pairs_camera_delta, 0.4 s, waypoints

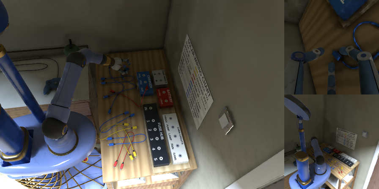R -113 -199 1679, 59 11 80, -64 67 38, 43, tips 0 -28 147, 26 15 146, -26 15 147. Base. Camera 2098, 4 -56 -83

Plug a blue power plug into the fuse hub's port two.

position x=-1 y=+9 z=+12 grip=-20 thumb thumb_x=+0 thumb_y=+7 thumb_z=+0 index index_x=-8 index_y=-5 index_z=+0 middle middle_x=+8 middle_y=-5 middle_z=+0 | base forward=+0 left=+0 turn_left=+0.0
